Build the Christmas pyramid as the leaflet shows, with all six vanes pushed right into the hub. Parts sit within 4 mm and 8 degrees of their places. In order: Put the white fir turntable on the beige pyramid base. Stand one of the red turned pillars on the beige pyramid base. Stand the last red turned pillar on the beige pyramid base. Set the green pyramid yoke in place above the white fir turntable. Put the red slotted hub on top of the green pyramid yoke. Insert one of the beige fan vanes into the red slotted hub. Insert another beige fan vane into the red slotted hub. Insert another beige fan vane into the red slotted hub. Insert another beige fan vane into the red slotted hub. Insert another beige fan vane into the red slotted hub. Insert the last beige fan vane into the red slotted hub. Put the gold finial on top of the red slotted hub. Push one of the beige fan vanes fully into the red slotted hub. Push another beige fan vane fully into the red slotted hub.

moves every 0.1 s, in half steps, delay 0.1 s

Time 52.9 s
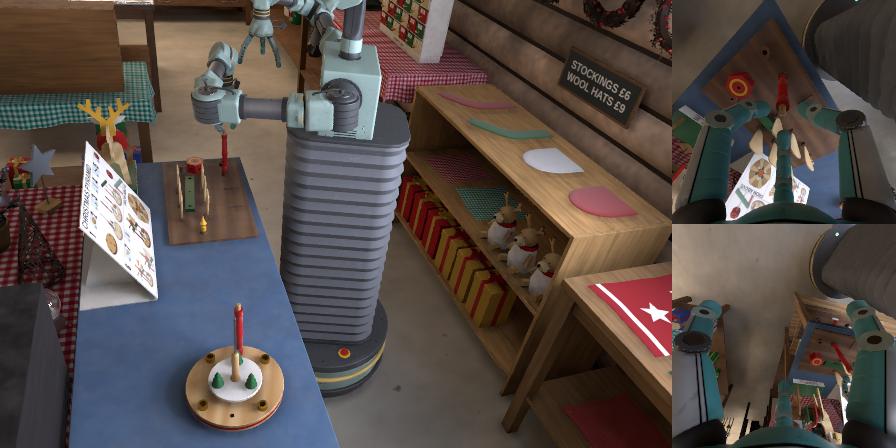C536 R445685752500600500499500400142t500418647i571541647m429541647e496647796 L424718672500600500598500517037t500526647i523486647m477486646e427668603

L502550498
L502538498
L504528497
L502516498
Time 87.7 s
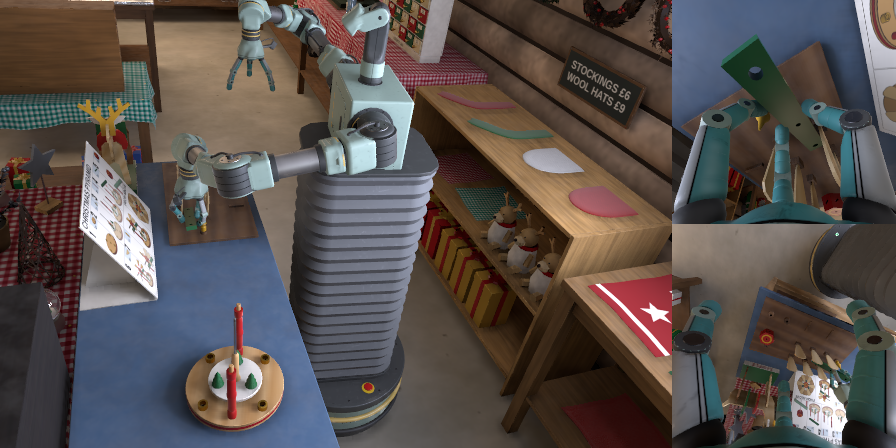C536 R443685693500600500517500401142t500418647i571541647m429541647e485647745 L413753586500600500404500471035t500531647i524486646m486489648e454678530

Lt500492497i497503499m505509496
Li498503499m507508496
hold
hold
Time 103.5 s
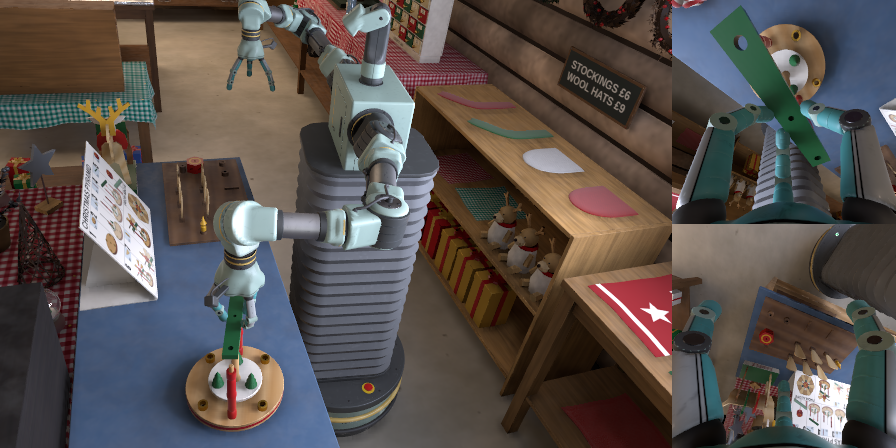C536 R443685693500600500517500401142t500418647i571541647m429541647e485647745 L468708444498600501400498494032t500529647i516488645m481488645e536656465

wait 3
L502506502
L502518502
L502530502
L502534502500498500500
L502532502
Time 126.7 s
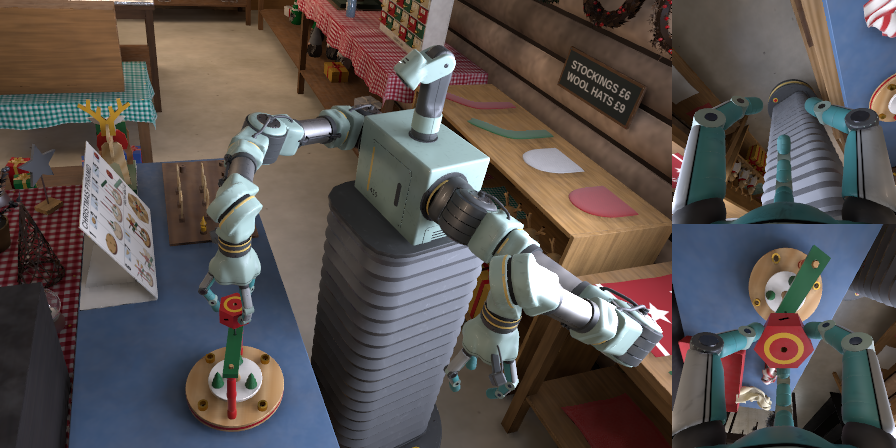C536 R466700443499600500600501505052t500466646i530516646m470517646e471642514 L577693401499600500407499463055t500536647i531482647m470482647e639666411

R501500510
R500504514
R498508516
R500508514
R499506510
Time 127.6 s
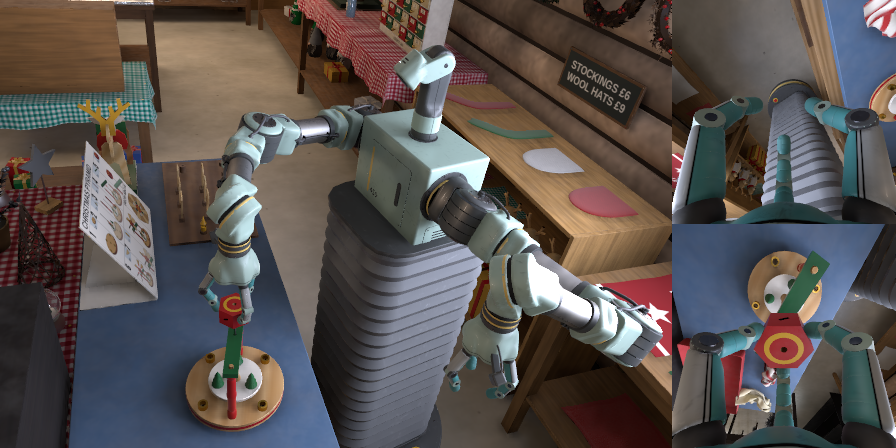C536 R466702444499600500600501505052t500466646i530516646m470517646e469643516 L577693401498600500407499463055t500536647i531482647m470482647e639666411

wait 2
R503500504
R503506504
R503512504
R501518504
R501524504
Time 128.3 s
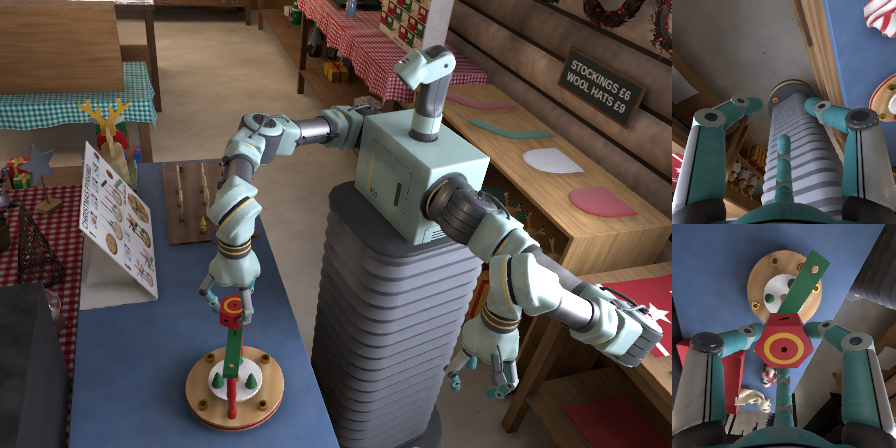C536 R466703444500600500600500505052t500466646i530516646m470517646e469644516 L577693401499600500407499463055t500536647i531482647m470482647e639666411

R501526504
R501524504
R501516504
R501510504
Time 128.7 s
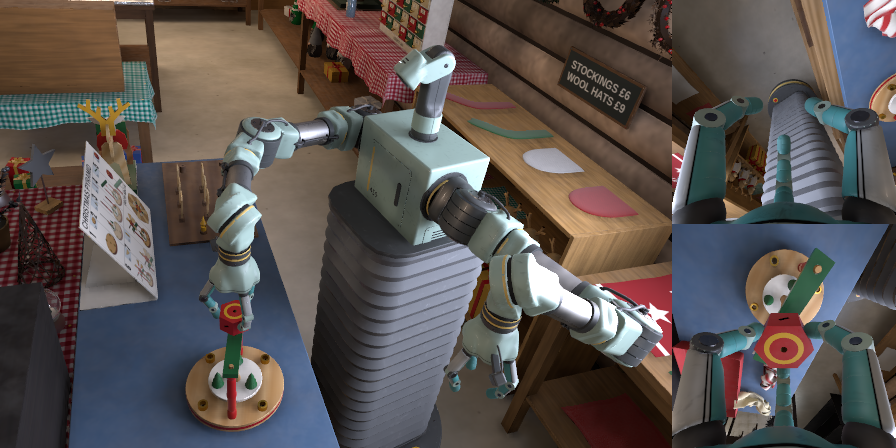C536 R466707444500600500600500505052t500466646i530516646m470517646e468646516 L577693401499600500407499463055t500536647i531482647m470482647e639666411

hold
hold
R503498506
hold
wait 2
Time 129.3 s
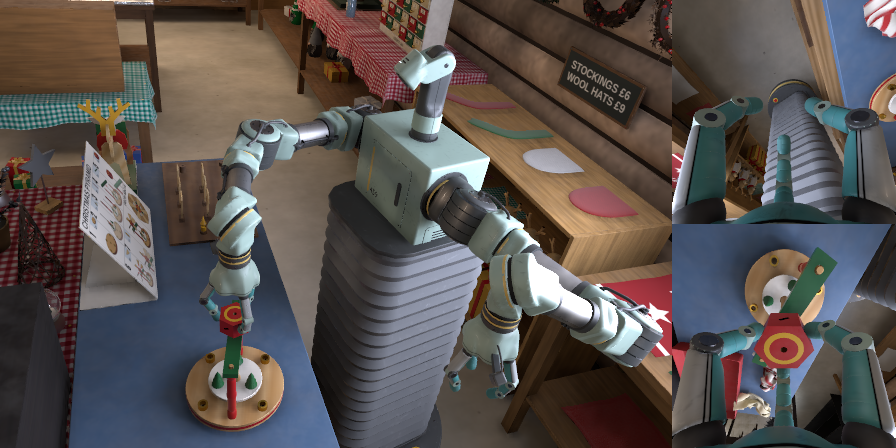C536 R466709444499600500600501505052t500466646i530516646m470517646e468647516 L577693401498600500407499463055t500536647i531482647m470482647e639666411

Rt500513496i486490495m515490495
Rt500504499i495497499m505496499
Rt500499500i501500500m499500500
Rt500498500i502501500m498501500
Rt500497500i503502500m497502500
Rt500496500i503502500m497502500
Rt500492500i507504500m494504500
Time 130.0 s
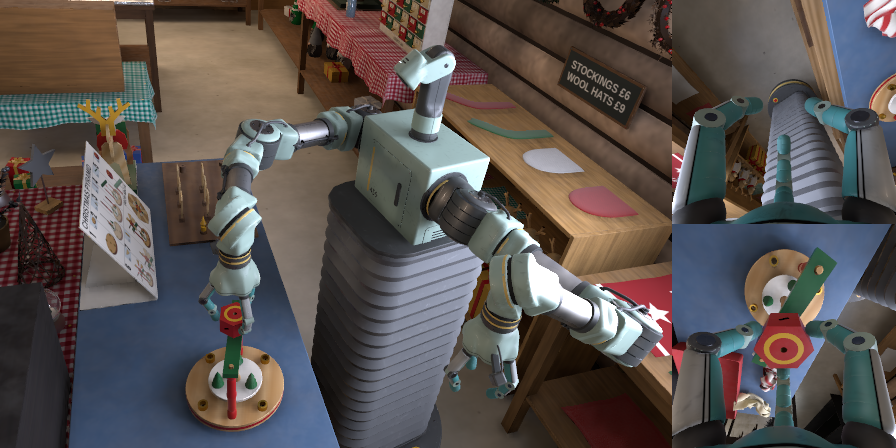C536 R466709444500600500600500505059t500463646i532518646m467518646e468647516 L577693401499600500407499463055t500536647i531482647m470482647e639666411

hold
Ri504503500
hold
R501494504
R501484504
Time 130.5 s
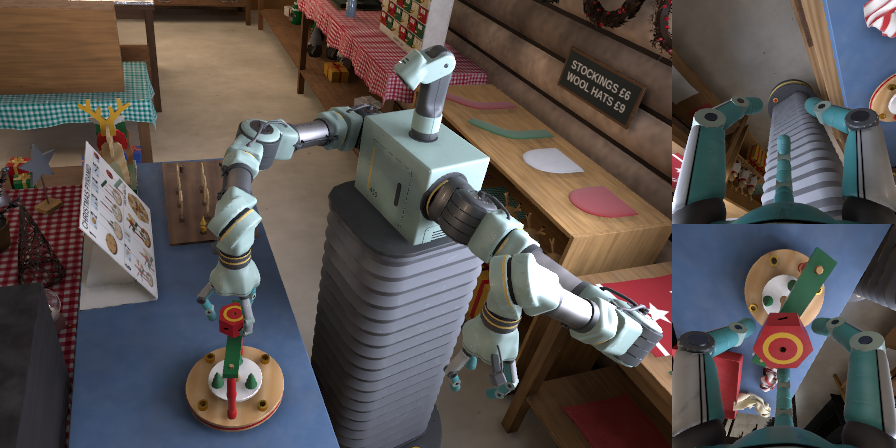C536 R466709444500600500600500505072t500456646i538522646m462522646e468647516 L577693401499600500407499463055t500536647i531482647m470482647e639666411

R501468504
R503448504
R503436504
R503436504
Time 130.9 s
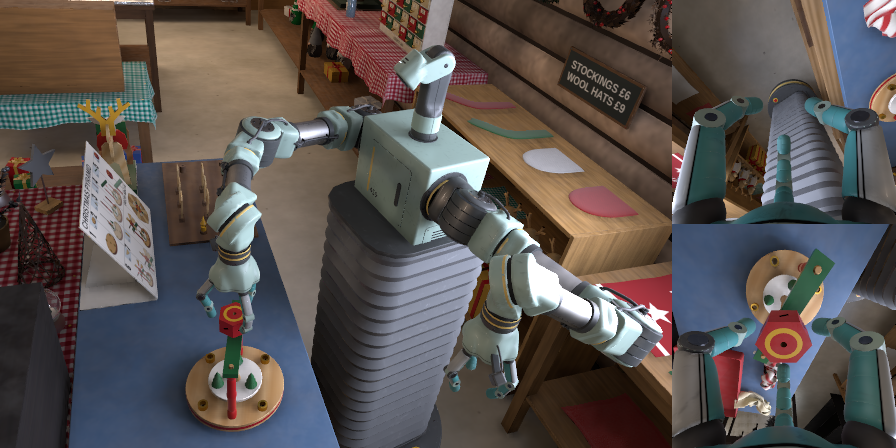C536 R466705444499600500600501505072t500456646i538522646m461522646e468645516 L577693401499600500407499463055t500536647i531482647m470482647e639666411

R503446504
R503464506
hold
hold
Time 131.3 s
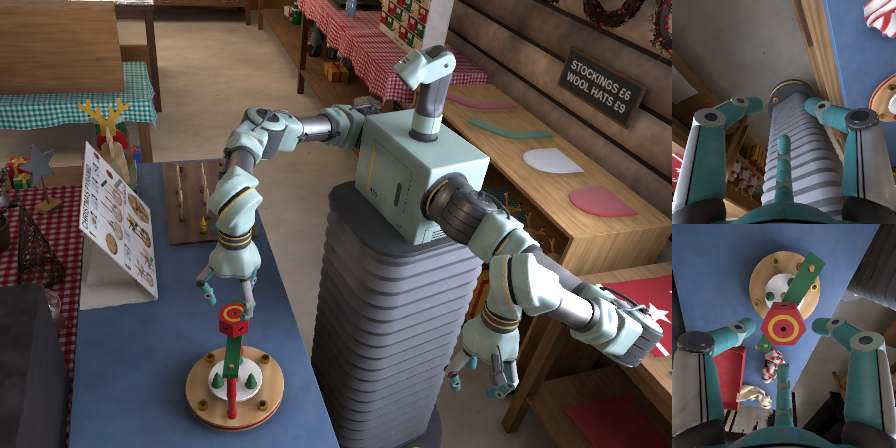C536 R466697444499600500600501505072t500456646i538522646m461522646e470640516 L577693401498600500407499463055t500536647i531482647m470482647e639666411

hold
R501496504
hold
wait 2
R496486519t500504500i497498500m504498500
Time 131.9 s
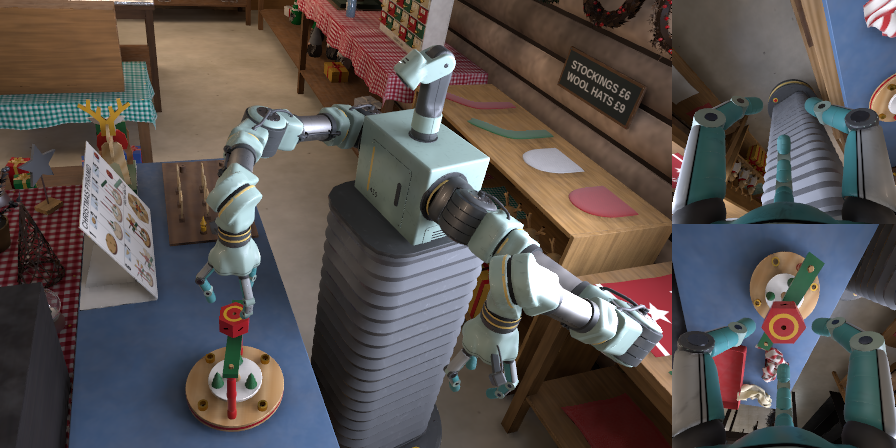C536 R466696444500600500600500505072t500456646i538522646m461522646e471639516 L577693401498600500407499463055t500536647i531482647m470482647e639666411

R489478538500498500500t500512500i490494500m511494500
R474476574
R460486608500496500500t500512500i490494500m511494500
R449498632500496500500t500512500i490494500m511494500
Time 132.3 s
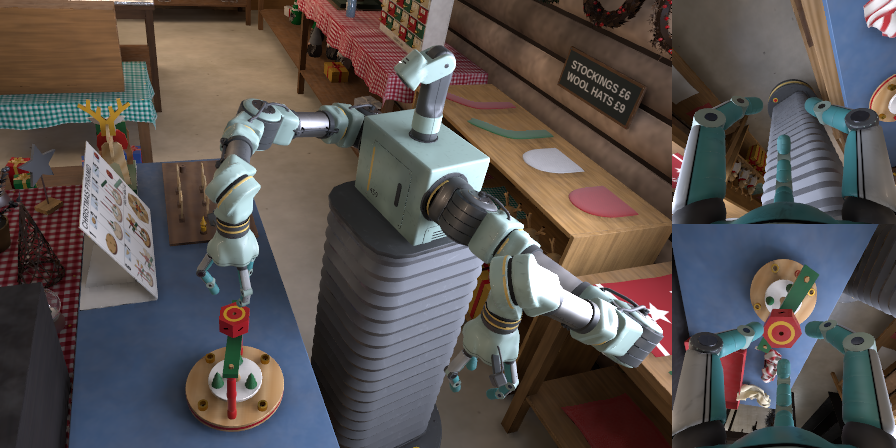C536 R464693450499600500600501506052t500466646i530517646m471517647e467637520 L577693401498600501407499463055t500536647i531482647m470482647e639666411

R447508643500494500500t500503500i498499500m501499500
R445516645t500505499i493496498m507496498
R447522643502496500500t500503500i497499500m503498500
R447524643502496500500i497498500m504498500e443520631
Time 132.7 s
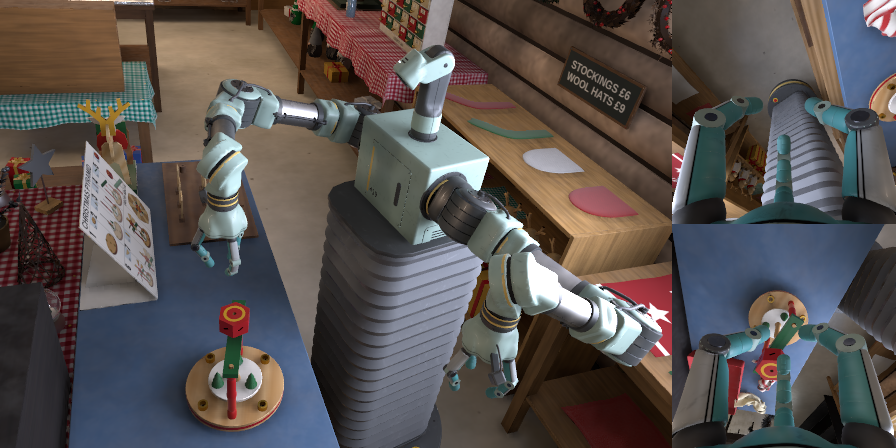C536 R455695472499600499600501508036t500474646i523513646m478513646e454636540 L576693401498600500407499463055t500536647i531482647m470482647e639666411

R447524643502496500500t500502501i498499501
R447524643500494498500t500505498i493496497m507496497
R447524643t500501500i498499500m501500500
R447526643500494500500i500500501
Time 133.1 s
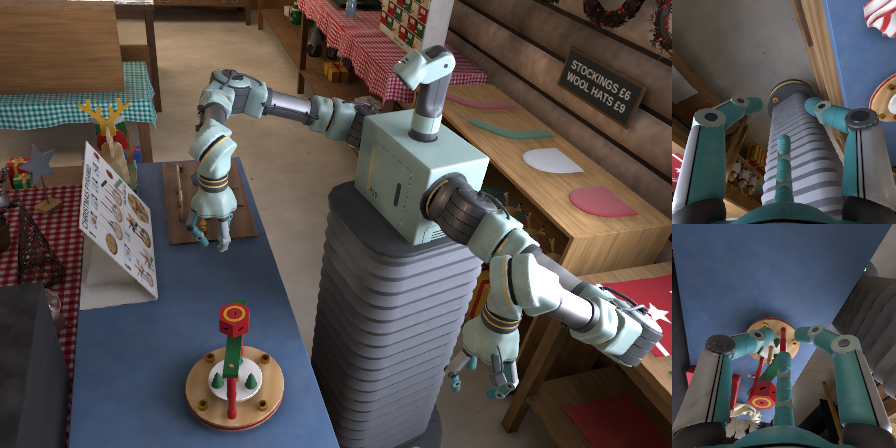C536 R447699493499600499599501511025t500479646i518510645m483510645e446638562 L577693401498600501407499463055t500536647i531482647m470482647e639666411

R447526643502496500500t500498501
R447526643502494500500
R447524643
R447524643500494500500
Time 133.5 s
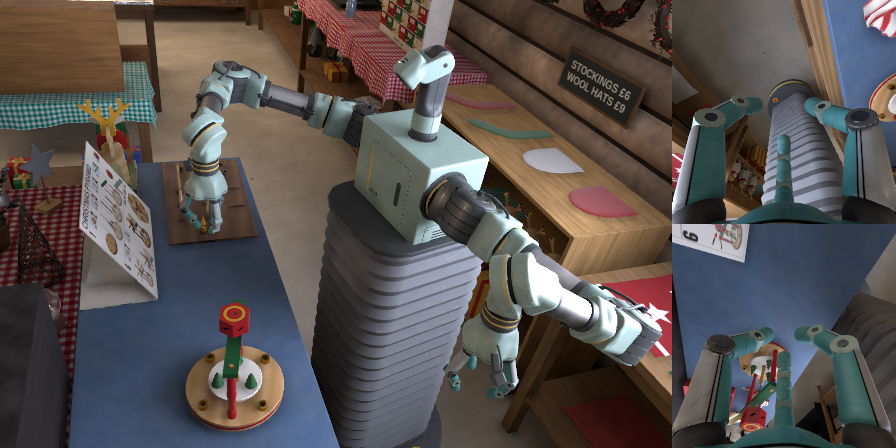C536 R438703515500600500599501514028t500478646i520511647m481511646e443641583 L577693401498600500407499463055t500536647i531482647m470482647e639666411

R445524643
R445526643500496500500
R445526643502496500500
R447526643502494500500
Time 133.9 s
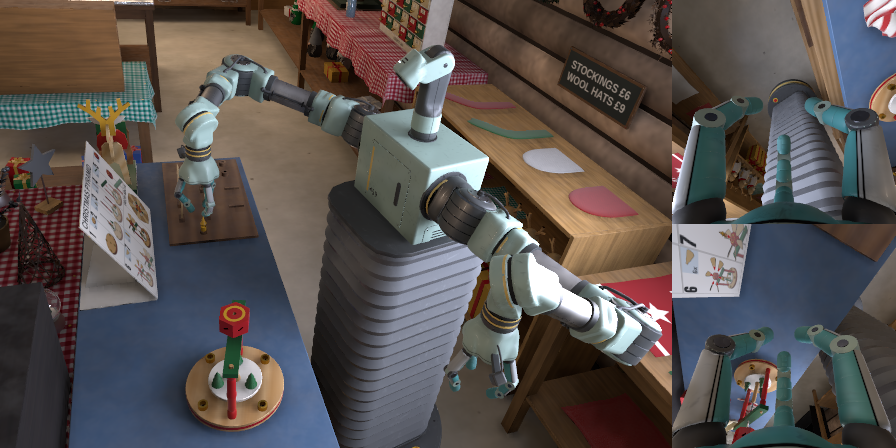C536 R430708537500600499599500516028t500478646i520511647m481511646e446644604 L577693401498600500407499463055t500536647i531482647m470482647e639666411

R447524641
R447524641500496500500
R447524641500496500500
R445526643500494500500
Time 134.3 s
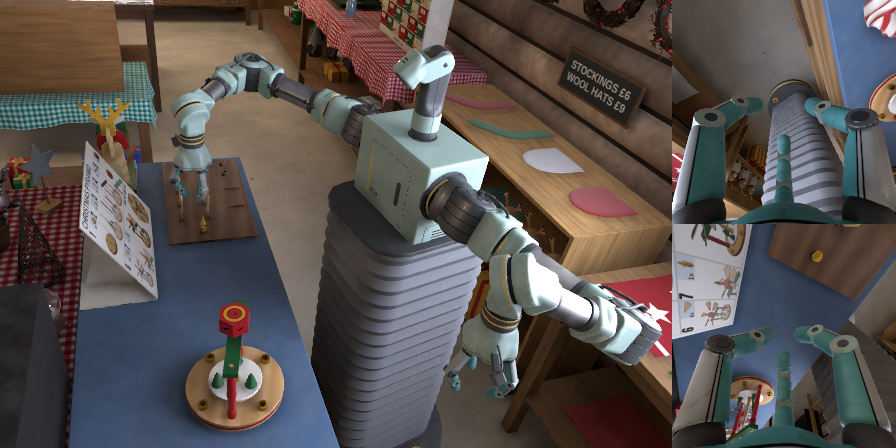C536 R421712559500600500598500519028t500478646i520511647m481511646e452648621 L577693401498600500407499463055t500536647i531482647m470482647e639666411

R445526643
R447526643500494502500
R447524641
R447524641502496502500
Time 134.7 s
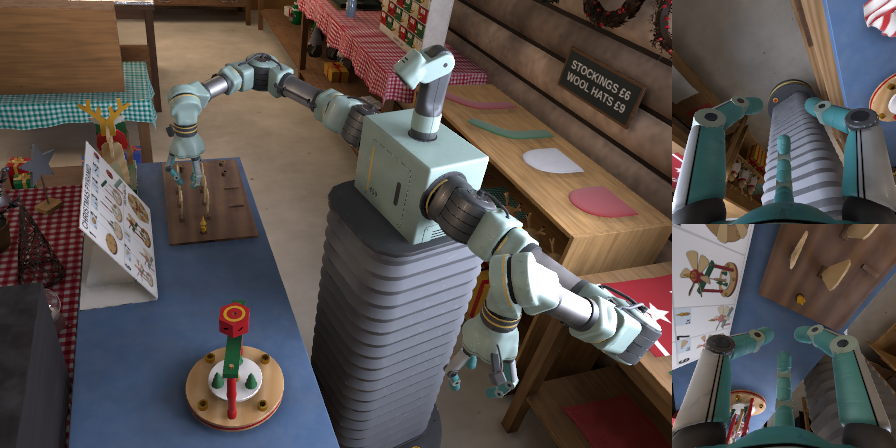C536 R413716581500600499598500521028t500478646i520511647m481511646e459652633 L576693401499600500407499463055t500536647i531482647m470482647e639666411

R447524641502496500500e525512533
R447526641502496500500e522506525
R448526638500494500500e515508518
R448526636
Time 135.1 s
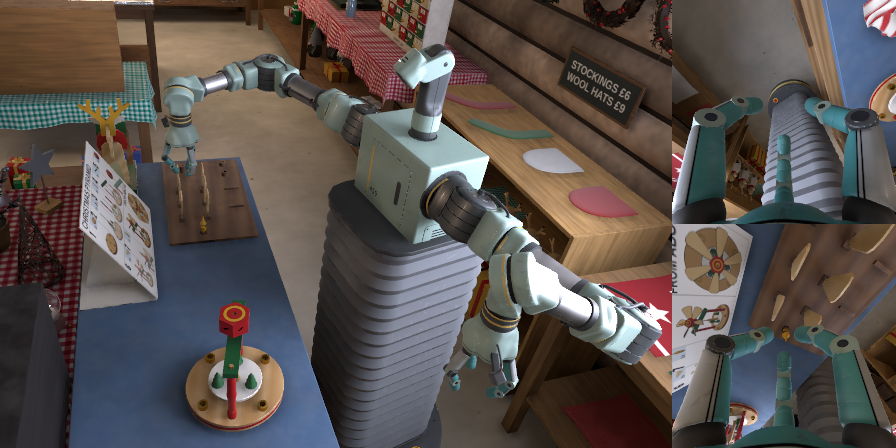C536 R404720603500600500597500524028t500478646i520511647m481511646e464654640 L576692401499600500407499463055t500536647i531482647m470482647e639666411

R451526632500496502500
R453530626502496502500
R455534617502496502500
R460540606502496502500
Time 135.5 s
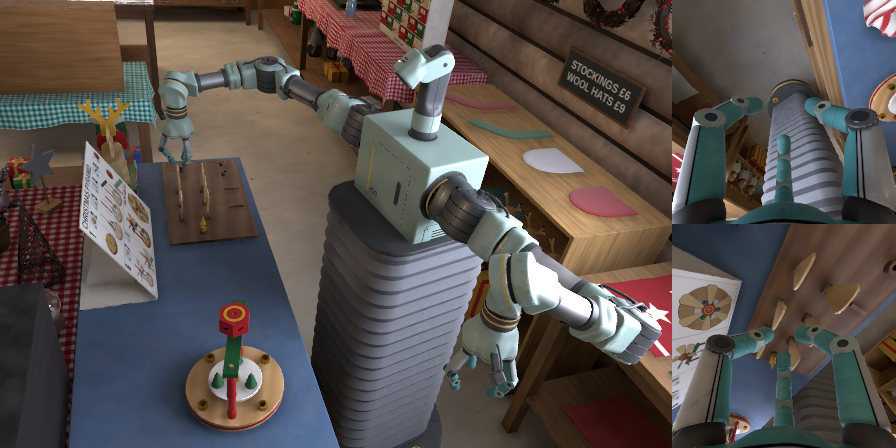C536 R397725623500600499597500526028t500478646i520511647m481511646e465656641 L576693402499600500407499463055t500536647i531482647m470482647e639666411

R466542593
R475542568
R486538544500498500500
R493526521
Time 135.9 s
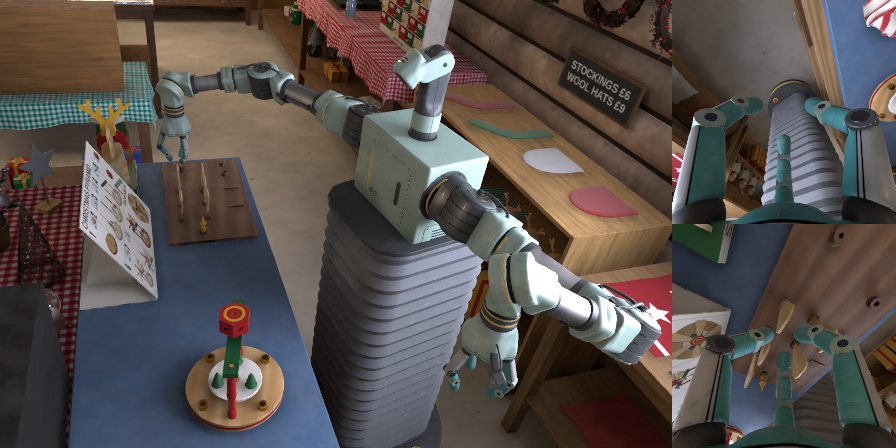C536 R391732637500600500596500527028t500478646i520511647m481511646e461660637 L576693402499600500407499463055t500536647i531482647m470482647e639666411

hold
hold
hold
hold
hold
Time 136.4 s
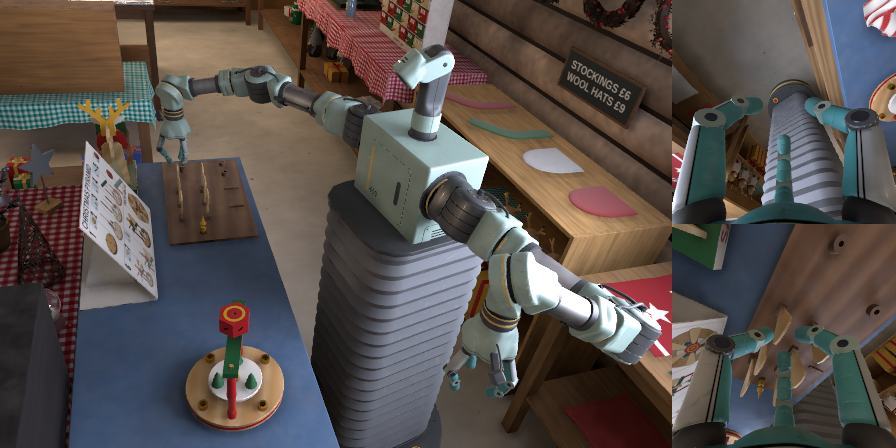C536 R390735639500600500596500528028t500478646i520511647m481511646e459662635 L576693402499600500407499463055t500536647i531482647m470482647e639666411

hold
hold
hold
R504496497
R505496495
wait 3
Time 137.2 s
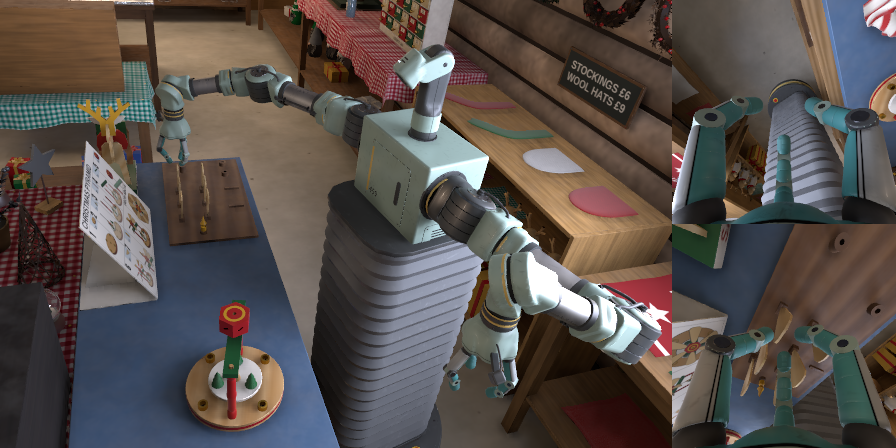C536 R391735638500600500596500528028t500478646i520511647m481511646e460661635 L576693402499600500407499463055t500536647i531482647m470482647e639666411

R502514498
R503530494500500502500
R503548494
R503554494
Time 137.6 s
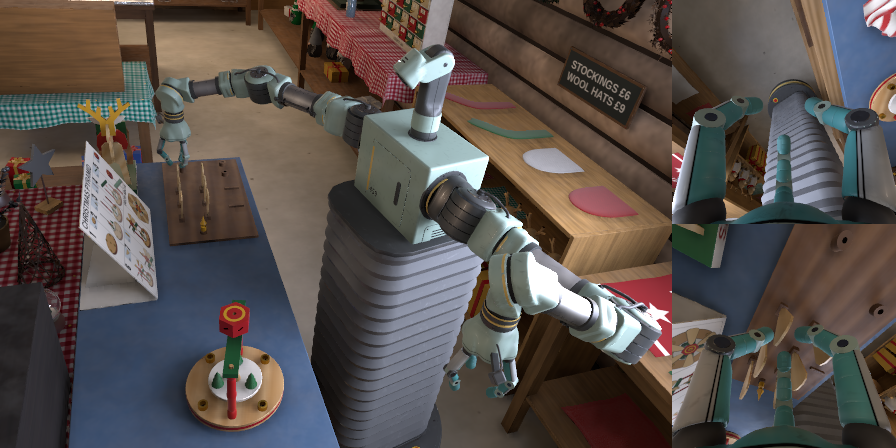C536 R391738638500600500596500528028t500478646i520511647m481511646e459662635 L576693402499600500407499463055t500536647i531482647m470482647e639666411

R504548497
R502536500
R502520502
hold
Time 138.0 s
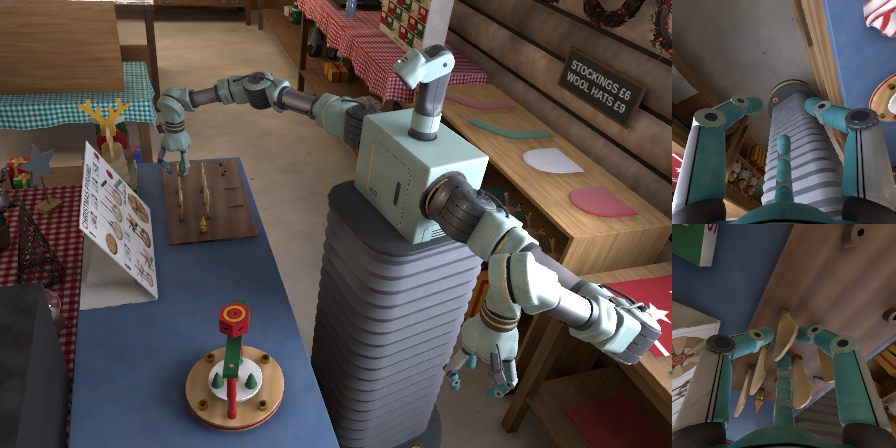C536 R391745637500600500596500528028t500478646i520511647m481511646e459666634 L576693402499600500407499463055t500536647i531482647m470482647e639666411

hold
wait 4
Rt500505500i495497500m503498500
hold
Rt500505500m504498500
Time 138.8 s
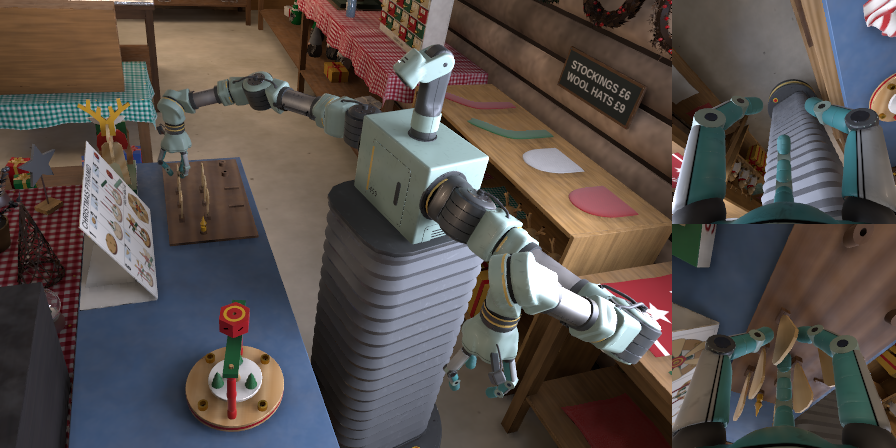C536 R391746638500600500596500528027t500478646i519511647m481511646e458667634 L576693402499600500407499463055t500536647i531482647m470482647e639666411

Rt500505500i495497499m504498500
Rt500505500i495497499m504498500
Rt500505500i495497500m504498500
Rt500505500i496498500m504498500
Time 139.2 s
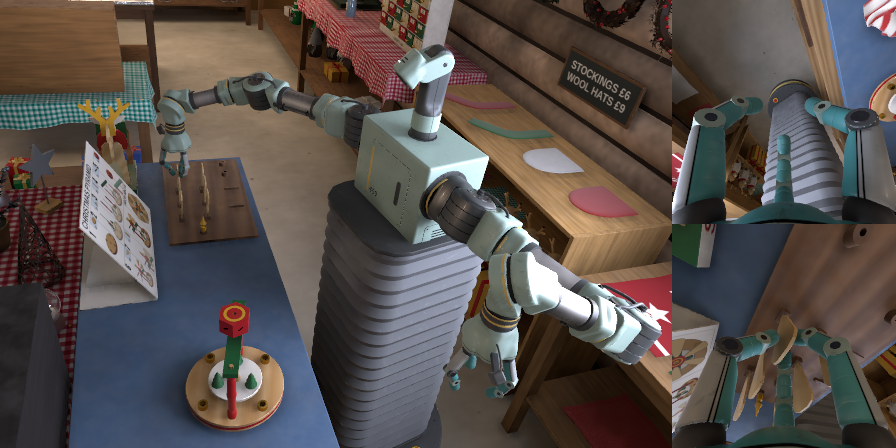C536 R391746638500600500596500528014t500485647i513507646m486508646e458667634 L576693402499600500407499463055t500536647i531482647m470482647e639666411

Rt500505500i496498500m504497500
Rt500499500i495497500m504497500
Rt500499500i500499500m504497500
Rm505497499
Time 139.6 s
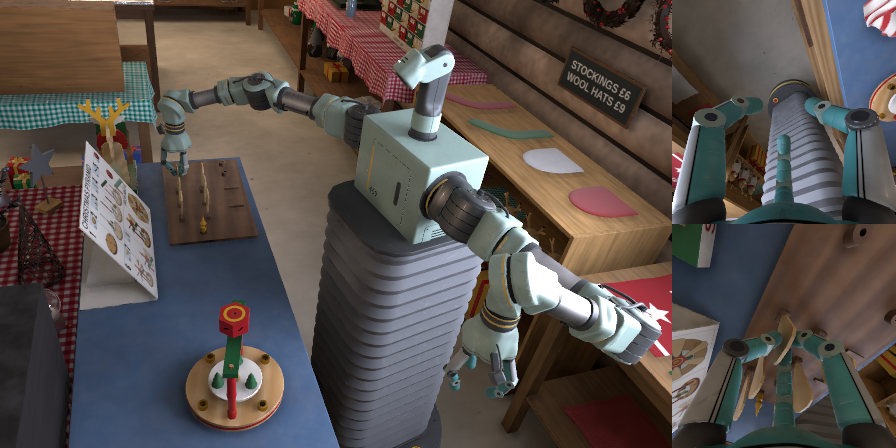C536 R391746638500600500596500528007t500489647i509506647m490507647e458667634 L576693402499600500407499463055t500536647i531482647m470482647e639666411

Rm505497499
Rt500502499i498498499m502498499
Rt500509496i490494495m507495495
Rt500515492i483490489m514491489
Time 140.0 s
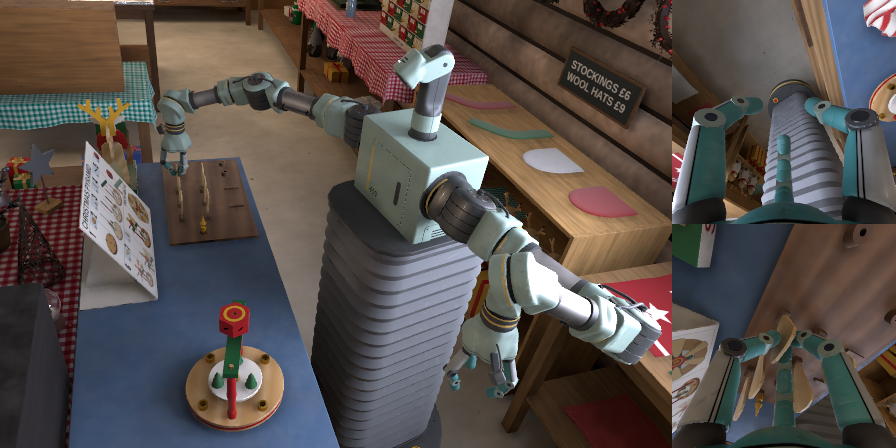C536 R391746638500600500596500528005t500487647i509505647m494505647e458667634 L576693402499600500407499463055t500536647i531482647m470482647e639666411

Rt500518490i480488486m518488486
R504496499t500516491
R504486499
R502474500
R502460500m518489487
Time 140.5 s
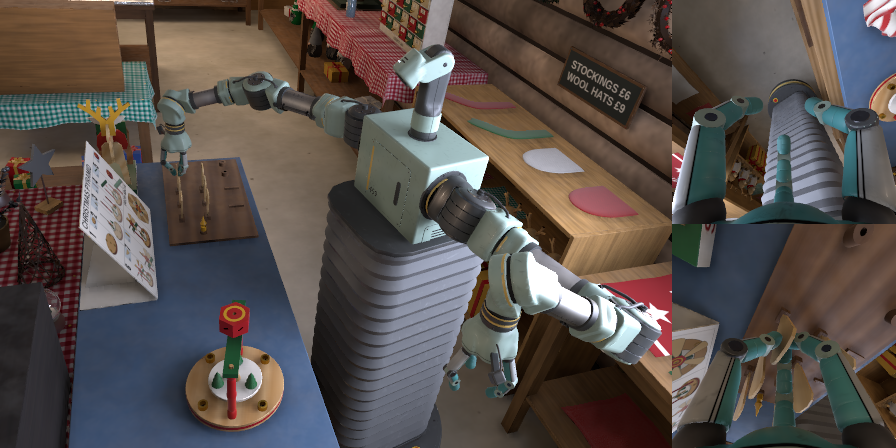C536 R391746637500600500596500528000t500489646i506504645m495504645e459667634 L576693402499600500407499463055t500536647i531482647m470482647e639666411

R502452500
R504450499
R504454499
hold
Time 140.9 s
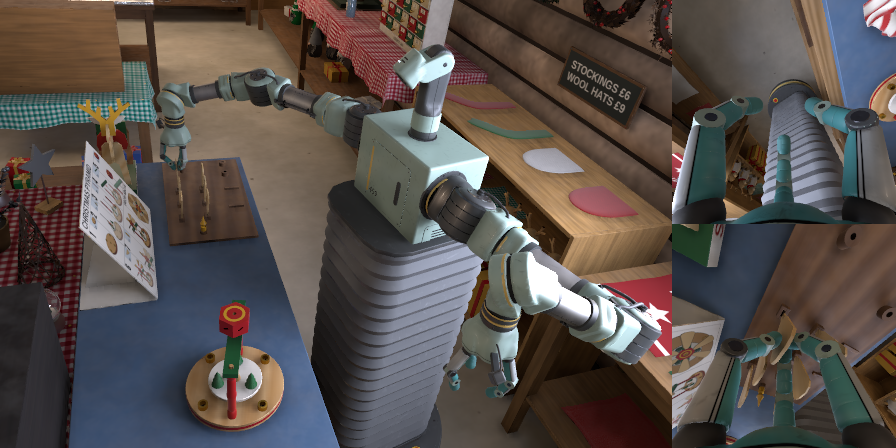C536 R391740637499600500596501528000t500489646i506504645m495504645e460664635 L576693402499600500407499463055t500536647i531482647m470482647e639666411

R502482502
hold
hold
R502496500
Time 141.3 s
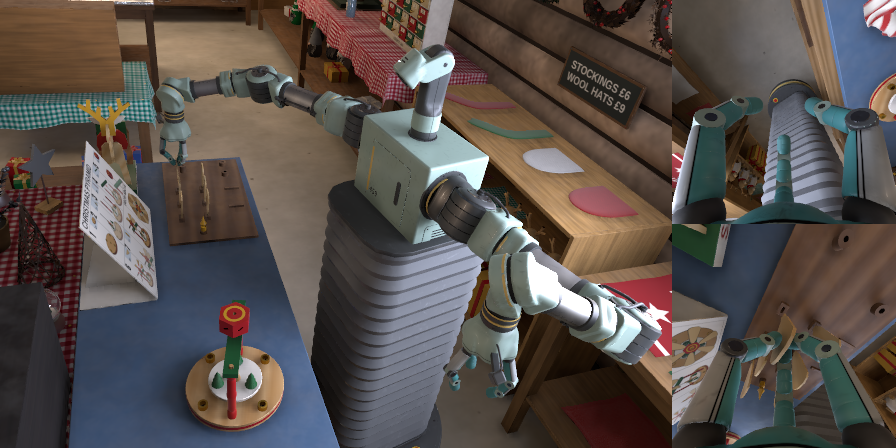C536 R391736638500600500596500528000t500489646i506504645m495504645e460662636 L576693402499600500407499463055t500536647i531482647m470482647e639666411

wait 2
R508478501500496498500
R516462502497490496500
R533454493490476489500
R549460477486462484500
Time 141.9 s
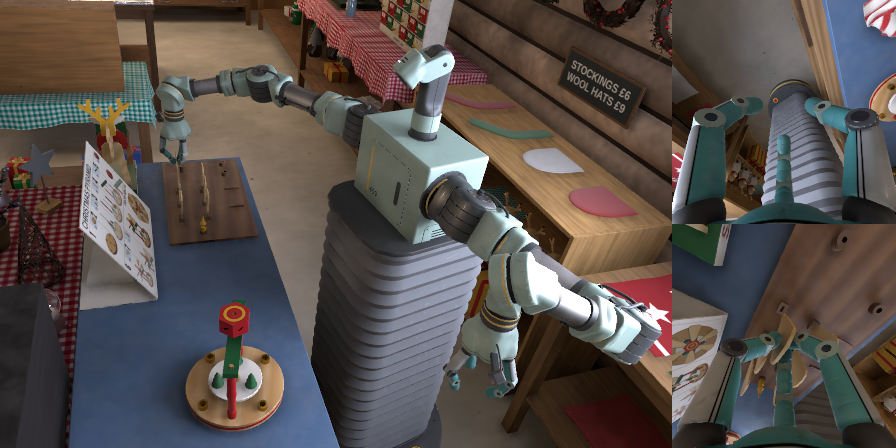C536 R391734638500600500595500530000t500489646i506504645m495504645e460661636 L576693402499600500407499463055t500536647i531482647m470482647e639666411

R553468448477450479500
R552474420472444476500
R545478399468442474500
R541478387468442474500
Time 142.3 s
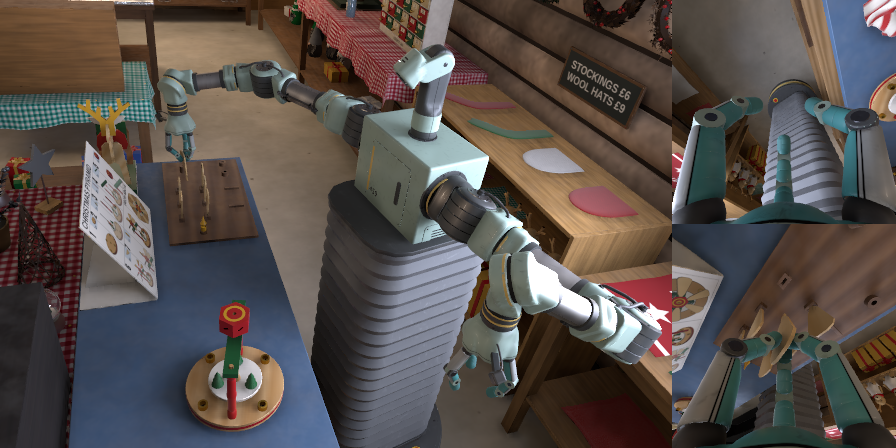C536 R399729632511599491586495551000t500489646i506504645m495504645e462659638 L577692402499600500407499463055t500536647i531482647m470482647e639666411

R538480382466442474500
R540478379466442474500e460492441
R538478378466442474500e456490429
R537478376466442474500e455494421
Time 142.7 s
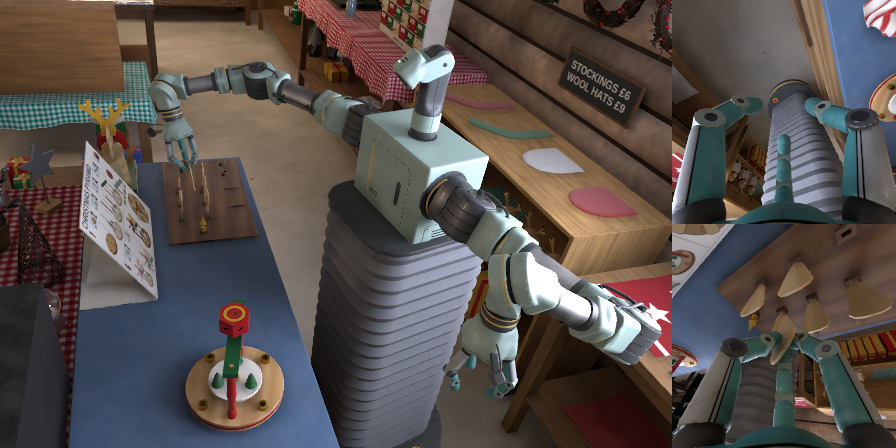C536 R405726613529594480565496576000t500489646i506504645m495504645e457658632 L576693401499600500407499463055t500536647i531482647m470482647e639666411

R537478376466442474500
R537480374464444477500
R537480370459450481500
R538480368450456489500
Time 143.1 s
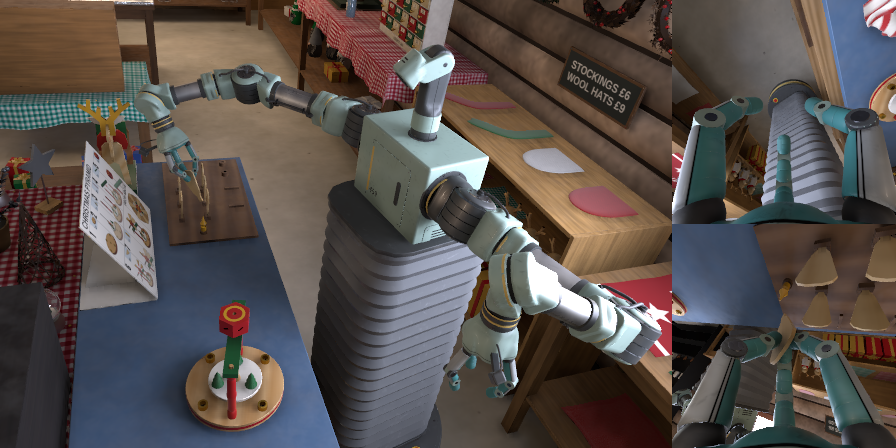C536 R411723594548585476538504592000t500489646i506504645m495504645e450657620 L576693402499600500407499463055t500536647i531482647m470482647e639666411

R542480365443464494500
R544480363439470498500
R544480363437476500500
R542480361436478503500
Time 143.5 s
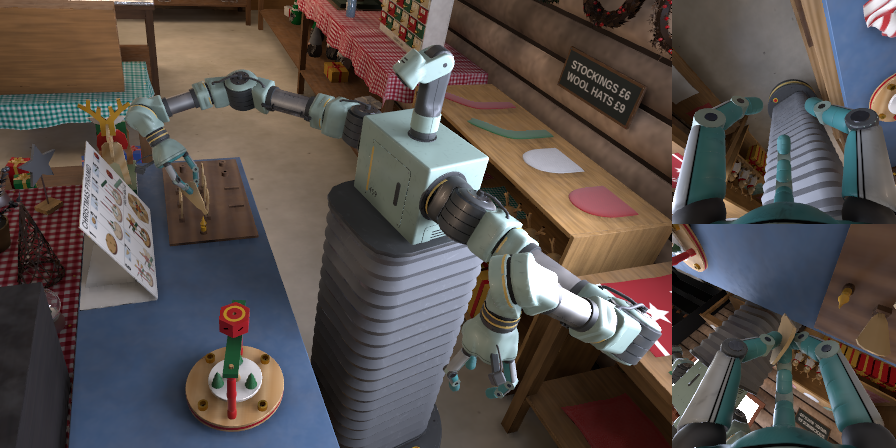C536 R416720572558574466518529594000t500489646i506504645m495504645e448660614 L576693401499600500407499463055t500536647i531482647m470482647e639666411

R542480361434478503500
R542482361432480505500
R544484361432480507500
R544484361433482509500e493544465
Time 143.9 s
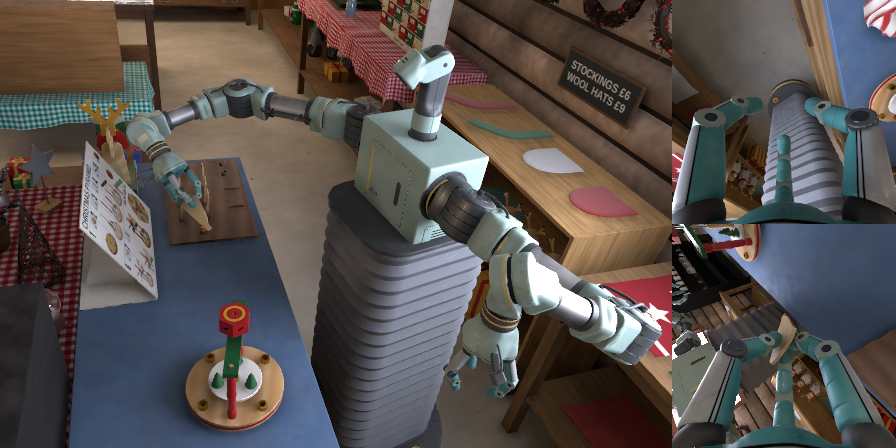C536 R423717549562560450506560580000t500489646i506504645m495504645e446665612 L576693401499600500407499463055t500536647i531482647m470482647e639666411

R544486361431484513500e493546461
R544486361431488515500
R544490363432490519500
R546492366432494521500
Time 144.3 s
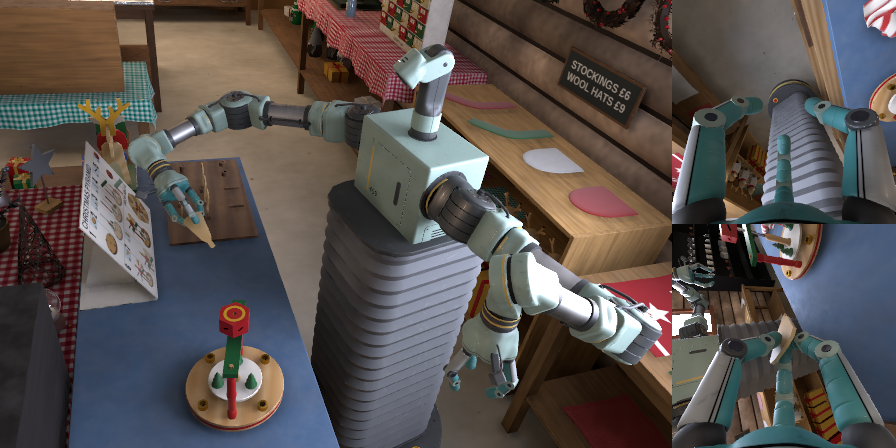C536 R429714527565544438494584553000t500489646i506504645m495504645e445672606 L576693401499600500407499463055t500536647i531482647m470482647e639666411

R545494371433498523500
R545496375433502525500
R543498375433504527500
R544500377435506527500e513576446
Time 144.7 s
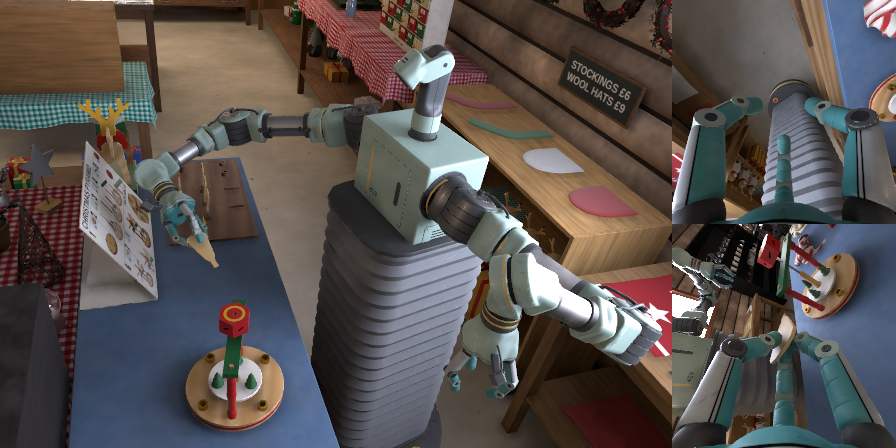C536 R436713505563527427482596520000t500489646i506504645m495504645e445682600 L576693401499600500407499463055t500536647i531482647m470482647e639666411

R544500381437508527500e514576438
R545500385443508524500
R544498393450508521500
R541498404460506516500
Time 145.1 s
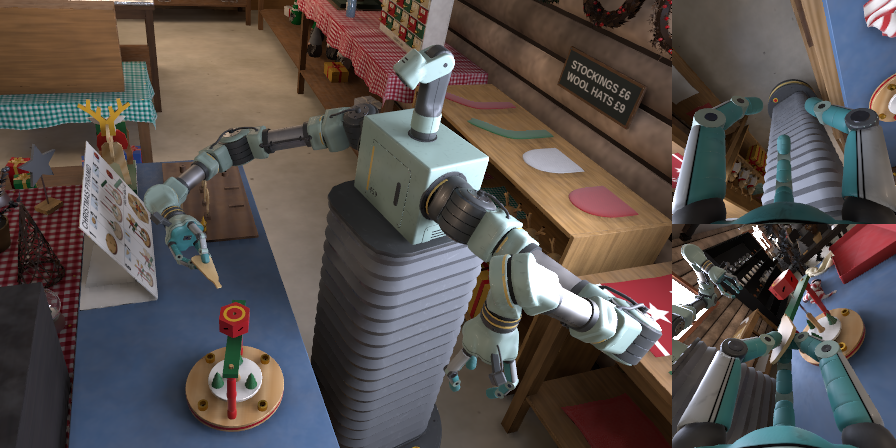C536 R442713486558510419468594488000t500489646i506504645m495504645e447694591 L577693401499600500407499463055t500536647i531482647m470482647e639666411

R536498424471504512500
R529498446483502506500
R518498471
R511498488496502501500
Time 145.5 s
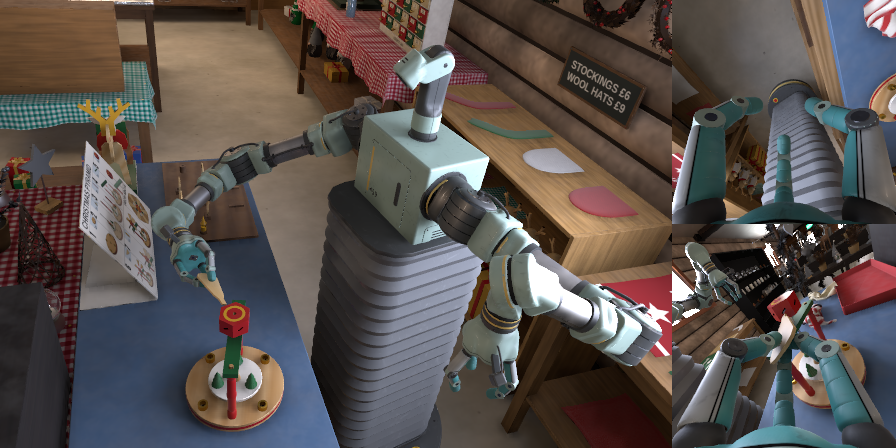C536 R448713472556499417460587472000t500489646i506504645m495504645e450702582 L577693401499600500407499463055t500536647i531482647m470482647e639666411

hold
hold
hold
hold
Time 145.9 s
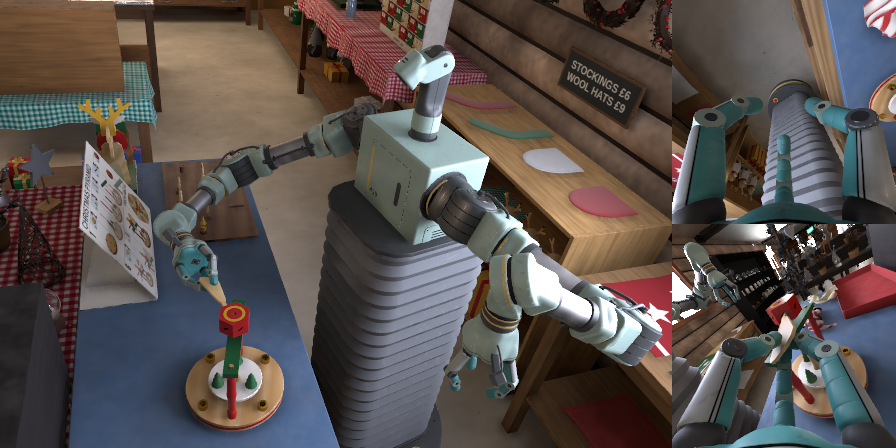C536 R449713470555498416460587471000t500489646i506504645m495504645e450703580 L577693401499600500407499463055t500536647i531482647m470482647e639666411

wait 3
R501498506
hold
hold
R501498504
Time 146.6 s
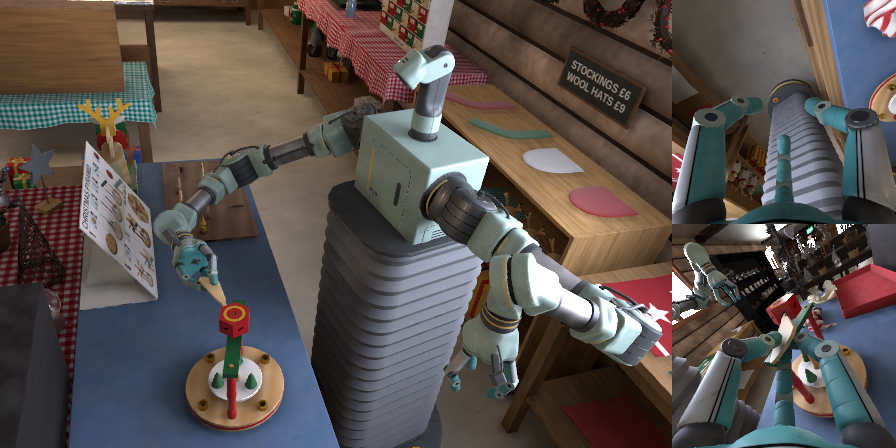C536 R449713470555498416460587471000t500489646i506504645m495504645e450703581 L577693401499600500407499463055t500536647i531482647m470482647e639666411

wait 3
R506496499
R509494495
hold
R508494497
